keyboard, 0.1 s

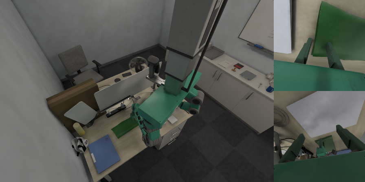R 168 1330 891, -27 95 -14, 45 0 -89, 104. L -41 1455 811, -8 99 -6, -80 -10 -59, 44. Base. Camera 2219, -1 75 66, 100 1 0

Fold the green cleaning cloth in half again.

L> w1
